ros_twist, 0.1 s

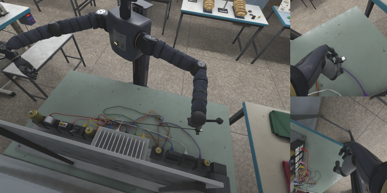R 657 -243 153, -24 91 -34, 9 -33 -94, 10, tips 18 29 107, 18 65 108, 6 43 74, -10 41 66, -22 40 59. L 219 749 66, 18 38 -91, 84 42 34, 4, tips 18 -33 106, 19 -60 108, 7 -46 63, -10 -43 56, -22 -42 50. Base. Camera 684 677 862, -46 -34 -82, -65 76 5

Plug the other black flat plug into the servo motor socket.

right_twist: {linear: {x: 0.000, y: 0.000, z: 0.000}, angular: {x: 0.00, y: 0.00, z: 0.00}}
right_gripper: {position: 0.011}
right_thumb: {thumb_x: 0.000, thumb_y: 0.000, thumb_z: 0.000}
right_index: {index_x: 0.000, index_y: 0.000, index_z: 0.000}
right_middle: {middle_x: 0.000, middle_y: 0.000, middle_z: 0.000}
right_ring: {ring_x: 0.000, ring_y: 0.000, ring_z: 0.000}
right_little: {little_x: 0.000, little_y: 0.000, little_z: 0.000}
left_twist: {linear: {x: 0.001, y: 0.004, z: -0.004}, angular: {x: 0.00, y: 0.00, z: 0.00}}
left_gripper: {position: 0.000}
left_thumb: {thumb_x: 0.000, thumb_y: 0.000, thumb_z: 0.000}
left_index: {index_x: 0.000, index_y: 0.000, index_z: 0.000}
left_middle: {middle_x: 0.000, middle_y: 0.000, middle_z: 0.000}
left_ring: {ring_x: 0.000, ring_y: 0.000, ring_z: 0.000}
left_little: {little_x: 0.000, little_y: 0.000, little_z: 0.000}
cmd_vel: {linear: {x: 0.000, y: 0.000}, angular: {z: 0.00}}
